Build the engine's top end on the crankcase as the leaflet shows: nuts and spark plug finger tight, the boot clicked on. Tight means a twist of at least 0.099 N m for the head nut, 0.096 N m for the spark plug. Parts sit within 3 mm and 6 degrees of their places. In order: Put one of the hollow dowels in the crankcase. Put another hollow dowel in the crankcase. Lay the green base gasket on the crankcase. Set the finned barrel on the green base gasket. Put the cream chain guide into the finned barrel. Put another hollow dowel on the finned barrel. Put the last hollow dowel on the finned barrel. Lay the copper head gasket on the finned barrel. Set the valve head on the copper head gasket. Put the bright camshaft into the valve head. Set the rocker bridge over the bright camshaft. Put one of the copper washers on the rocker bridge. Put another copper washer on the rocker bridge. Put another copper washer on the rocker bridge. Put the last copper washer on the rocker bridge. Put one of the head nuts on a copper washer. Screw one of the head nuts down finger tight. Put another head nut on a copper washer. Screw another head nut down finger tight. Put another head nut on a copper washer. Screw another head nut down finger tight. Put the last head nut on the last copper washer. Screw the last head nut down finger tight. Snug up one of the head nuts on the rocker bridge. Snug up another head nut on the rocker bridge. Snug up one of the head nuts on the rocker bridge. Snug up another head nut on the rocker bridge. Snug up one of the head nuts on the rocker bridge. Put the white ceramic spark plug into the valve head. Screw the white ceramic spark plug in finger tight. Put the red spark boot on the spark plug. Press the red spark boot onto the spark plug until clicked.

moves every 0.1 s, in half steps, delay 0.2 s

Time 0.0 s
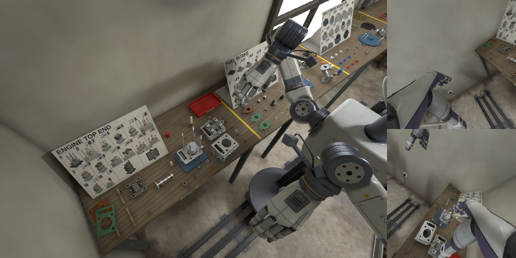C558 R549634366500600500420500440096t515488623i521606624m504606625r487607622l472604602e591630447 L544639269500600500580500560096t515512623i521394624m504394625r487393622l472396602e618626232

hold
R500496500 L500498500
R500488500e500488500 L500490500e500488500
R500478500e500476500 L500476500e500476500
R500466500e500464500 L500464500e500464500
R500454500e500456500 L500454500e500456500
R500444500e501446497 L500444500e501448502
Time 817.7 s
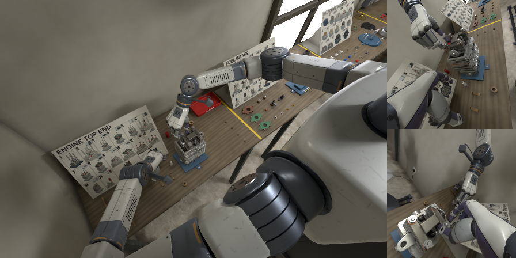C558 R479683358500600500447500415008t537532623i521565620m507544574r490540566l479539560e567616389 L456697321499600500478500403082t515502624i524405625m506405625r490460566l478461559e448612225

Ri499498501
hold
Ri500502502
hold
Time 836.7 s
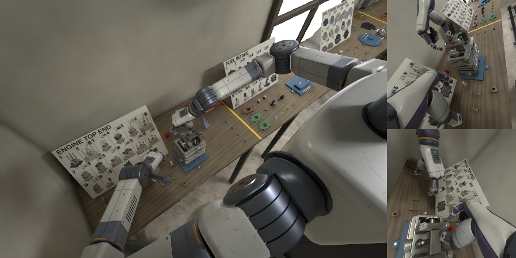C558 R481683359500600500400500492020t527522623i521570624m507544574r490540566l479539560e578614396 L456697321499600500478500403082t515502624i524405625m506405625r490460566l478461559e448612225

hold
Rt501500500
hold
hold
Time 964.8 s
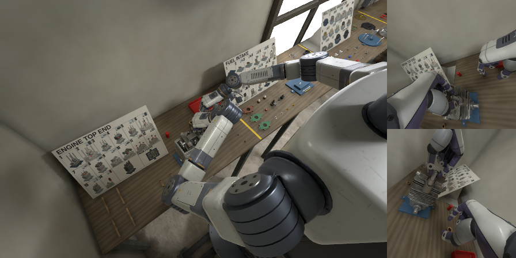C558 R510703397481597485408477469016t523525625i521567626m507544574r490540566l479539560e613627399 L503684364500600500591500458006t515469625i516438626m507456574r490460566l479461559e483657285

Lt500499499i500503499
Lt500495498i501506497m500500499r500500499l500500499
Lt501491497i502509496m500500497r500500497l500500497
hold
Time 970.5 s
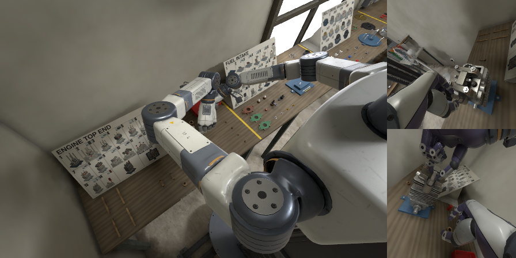C558 R510703397481597485408477469016t523525625i521567626m507544574r490540566l479539560e613627399 L504684364500600500507500600009t515470624i515435625m507457570r490460564l479461558e471613323

L499494499500462500500m499500502r500500501
L500496500500454500500m500499502
L501496499501442499500
L500498500500422500500m500499501e468512464
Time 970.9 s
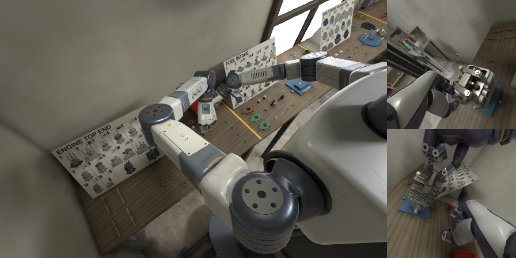C558 R510703397481597485408477469016t523525625i521567626m507544574r490540566l479539560e613627399 L503683364500600500488500599009t515470624i515435625m506458573r490460566l479461559e469614322

L501498501500406500500e459514451
L501500501500396500500e453516440
L500500500501396499500e448520428
L500500500501394499500e447518418
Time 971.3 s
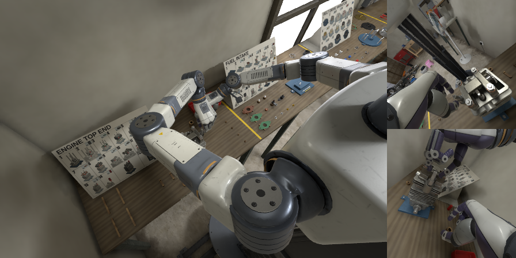C558 R510703397481597485408477469016t523525625i521567626m507544574r490540566l479539560e613627399 L504683364499600500440500580010t515470624i515435625m506457574r490460566l479461559e464616316

L499500499501396499500e448516414
L500500500501394499500e453512410
L499500501501394499500e457508411
L500502500501394499500
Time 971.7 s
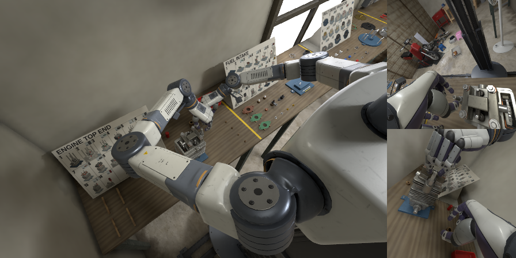C558 R510703397481597485408477469016t523525625i521567626m507544574r490540566l479539560e613627399 L504683364499600500403500523010t515470624i515435625m506457574r490460566l479461559e455619302

L499500501503396500500
L500500500501396501500
L503498500501398501500e496530432
L506500500501398499500e521574430
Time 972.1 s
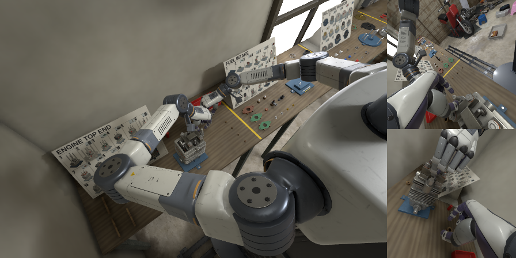C558 R510703397481597485408477469016t523525625i521567626m507544574r490540566l479539560e613627399 L503683364499600500410499456010t515470624i515435625m506457574r490460566l479461559e447620286

L503500500503396500500e541594436
L497500500501394501500e549588453
L496500501501392501500e554578476
L499502501501394501500
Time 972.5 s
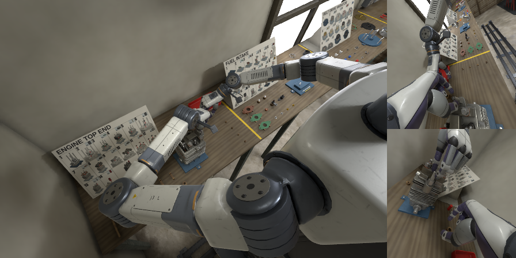C558 R510703397481597485408477469016t523525625i521567626m507544574r490540566l479539560e613627399 L504683364500600499450499414010t515470624i515435625m506457574r490460566l479461559e450630273

L499504501501392501500
L500504500500394503500
L500504500500394503500
L501502499500394503500e594556554
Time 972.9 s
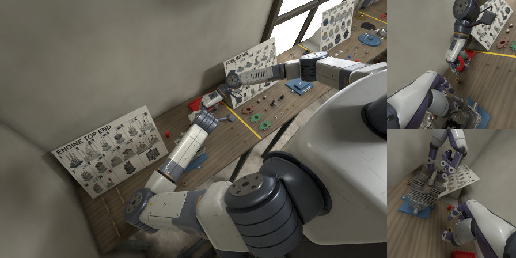C558 R510703397481597485408477469016t523525625i521567626m507544574r490540566l479539560e613627399 L503683364501600500517499401010t515470624i515435625m506457574r490460566l479461559e461645271

L501502499500398503500e591544557
L501502499497414503500
L500504500497438503500
L500502500497468503500
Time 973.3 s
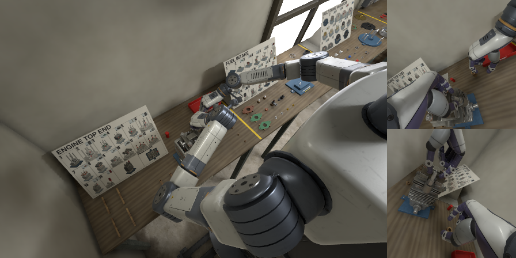C558 R510703397481597485408477469016t523525625i521567626m507544574r490540566l479539560e613627399 L503684364501600501580500440010t515470624i515435625m506457574r490460566l479461559e477656279

hold
hold
hold
Lt500499500
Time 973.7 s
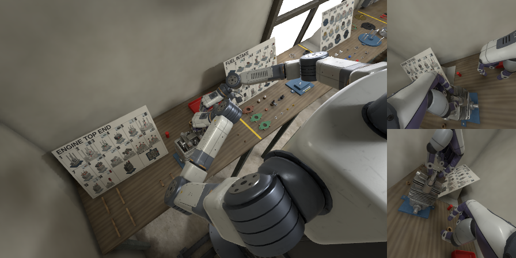C558 R510703397481597485408477469016t523525625i521567626m507544574r490540566l479539560e613627399 L503684364500600500591500458010t515470624i515435625m506457574r490460566l479461559e485658284

L501500499t499497501i500503501
hold
Lt500496500i501505500
L500500497t500494500i501507500
Li501506500
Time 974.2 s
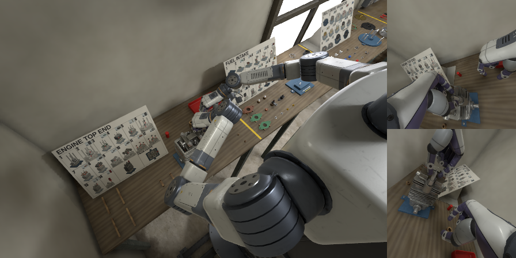C558 R510703397481597485408477469016t523525625i521567626m507544574r490540566l479539560e613627399 L503684364500600500591500458007t515468625i515437626m506457574r490460566l479461559e485658284

Lt500499500i500506500
Lt500498499
Lt500493498i501507498m500500499r500500499
Lt501489497i502510496m500500497r500500497l500500497
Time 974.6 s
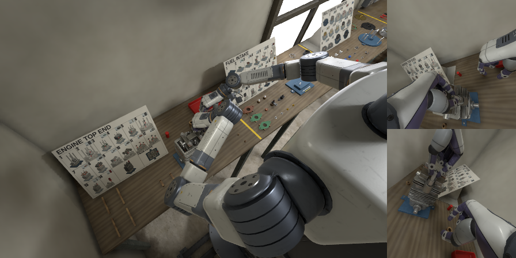C558 R510703397481597485408477469016t523525625i521567626m507544574r490540566l479539560e613627399 L503684364500600500591500458001t515465625i516442626m506456574r490460566l479461559e485658284

Ll501500497
Lt501489497i502510497m500500497r500500497
Lm500500497r500500497l501499497
Lm500500497
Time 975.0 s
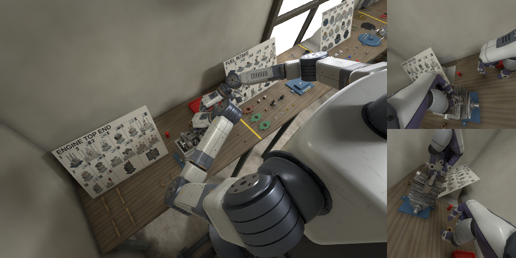C558 R510703397481597485408477469016t523525625i521567626m507544574r490540566l479539560e613627399 L503684364500600500591500458000t515464625i516444626m506456572r490460563l479461557e485658284

Lm500500497r500500497l500500498
Lm500500497r500500497l500500498
hold
Li501510496m500500497r500499498l500499498
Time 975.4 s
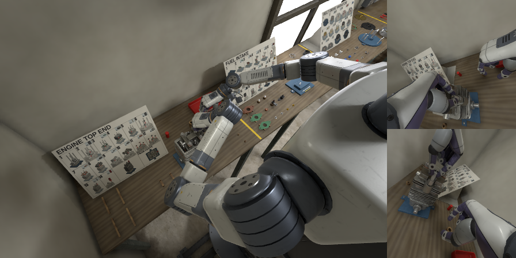C558 R510703397481597485408477469016t523525625i521567626m507544574r490540566l479539560e613627399 L503684364500600500591500458000t515464625i517444626m506456568r490460560l480460554e485658284

hold
hold
L500502500500520500500m500499498r499499499l500499499
L500502500500544500500
L500502500500574500500e429472457
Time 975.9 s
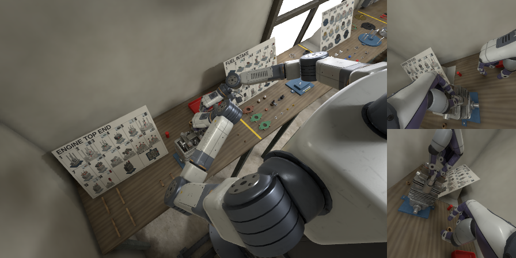C558 R510703397481597485408477469016t523525625i521567626m507544574r490540566l479539560e613627399 L503684364500600500591500457000t515464625i516444626m506456564r491459557l479459552e485658284

L499500501500594500500r500499499l500499500e411458450
L500500503501606499500e402444447
L500502503500610497500
L503502503500612497500
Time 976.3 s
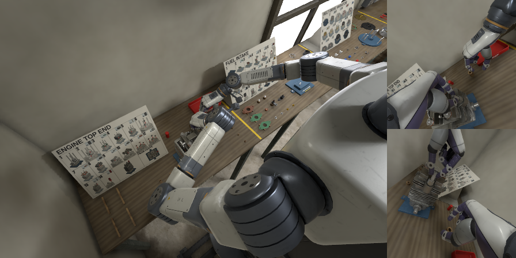C558 R510703397481597485408477469016t523525625i521567626m507544574r490540566l479539560e613627399 L503684364499600500559500419000t515464625i516444626m506455563r490458556l479458551e474654277

L503502503500612497500
L501502501500610497500
L500502503500610497500
L500500503501608499500e451418536
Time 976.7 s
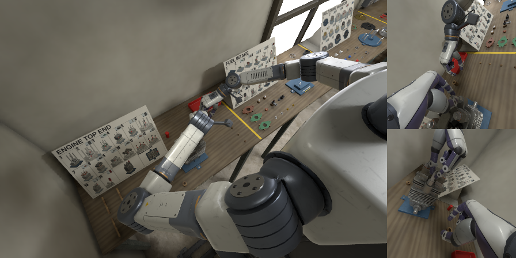C558 R510703397481597486408477468016t523525625i521567626m507544574r490540566l479539560e613627399 L503685364499600499491499400000t515464625i516444626m506455563r490458556l479458551e458641270

L500500503501602499500
L503500503500602497500
L503502503499604499500
L503502503499608499500
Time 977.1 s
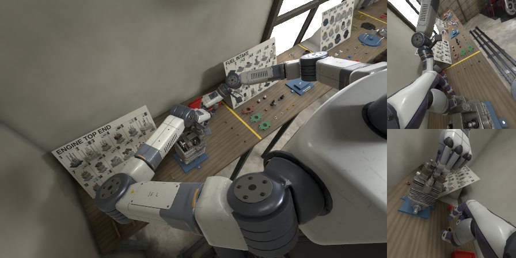C558 R510703397481597485408477469016t523525625i521567626m507544574r490540566l479539560e613627399 L503684364499600500429499429000t516464625i516444626m506455563r490458556l479458551e448627275

L503502500499610499500
L503502500499612499500
L503500500497612500500
L504500502499614501500
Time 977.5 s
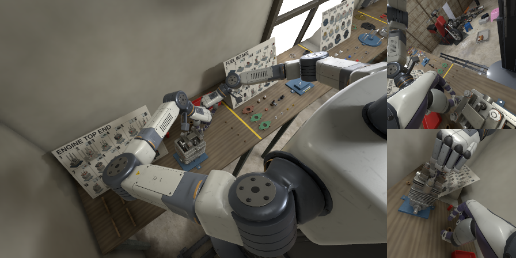C558 R510703397481597486408477468016t523525625i521567626m507544574r490540566l479539560e612627398 L503684364500600501400500491000t516464625i516444626m506455563r490458556l479458551e450624288

L504500502499612501500e549472597
L503502500499612501500e549466592
L500500500499612501500t498489497r500499499e551468582
L500500500499612501500e552476569
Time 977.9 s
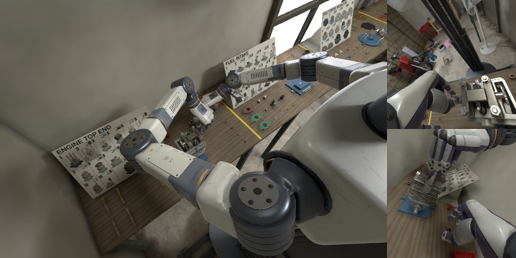C558 R510703397481597485408477468016t523525625i521567626m507544574r490540566l479539560e612627399 L504684364500600501420500560000t517464625i516444626m506455563r490458556l479458551e459622305

L500500500497612503500e548478559
L500502500497598503500e539476546
L500502500497576503500e526468539
L500502500500548503500e515468524
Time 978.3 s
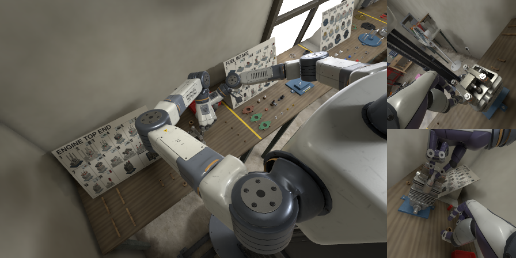C558 R510703397481597485408477468016t523525625i521567626m507544574r490540566l479539560e613627399 L504684364501600501480500598000t516463625i516443626m506455563r490457556l478458551e467616319

L500502500500522503500
hold
hold
hold
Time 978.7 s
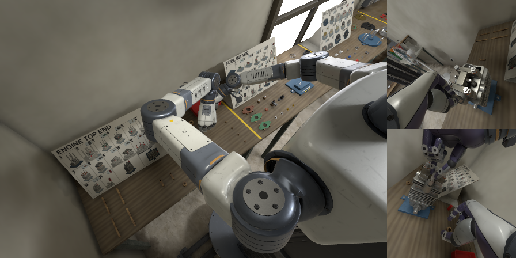C558 R510703397481597485408477469016t523525625i521567626m507544574r490540566l479539560e613627399 L503685364500600500508500600000t516463625i516443626m506455563r490457556l478458551e470611324

Lt499494498i501507498
L500500500t500499500i500502500
Lt500502500i500499500
Lt500504500i500497500
Lt500506499i500494499m500500501r500501501l500500501
Lt499507499i499492499m500502504r500502504l500502503
Lt499504500i499495500m500501507l501503504
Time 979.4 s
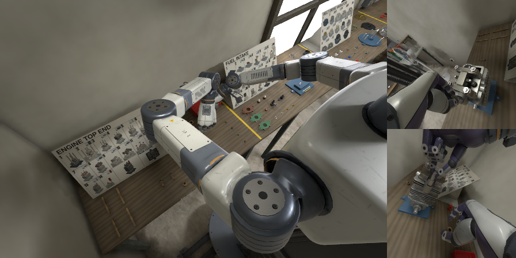C558 R510703397481597485408477469016t523525625i521567626m507544574r490540566l479539560e612627398 L503684364500600500508500600002t516466625i516442626m506455563r490457556l478458551e470611324

Li499498500m500500505r500501507l500501504
Lm500500503r500501505l500500502
L501498499500494500500t500499500i500501500m500500502r500501504l500500502
L501496499500486500500m500500502r500500502l500500502
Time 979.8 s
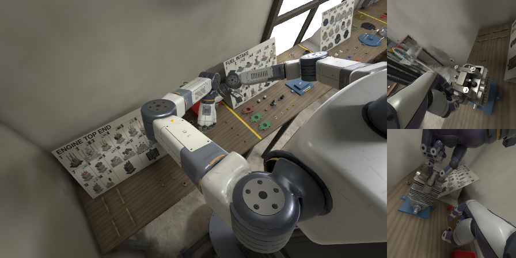C558 R510703397481597485408477469016t523525625i521567626m507544574r490540566l479539560e612627398 L503685364500600500508500600011t515472625i515434626m506456569r490459561l479460555e470611324

L500494500500472500500i500501500m500500502r500500502
L500494500500462500500m500500502l500500502
L500494503500454500500m500500502l501501502
L501496501500444500500m500500502
